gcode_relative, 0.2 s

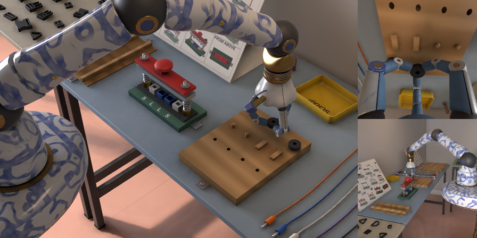R 587 -257 59, 1 0 -100, 45 89 0, 23, tips 0 -20 131, 17 9 131, -17 9 132. Base. Camera -204 -871 988, 47 57 -67, 74 -67 -5

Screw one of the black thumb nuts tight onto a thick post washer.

G91 G1 X-11.6 Y28.0 Z19.2 A-0.1 B-0.1 C12.4 S7.7
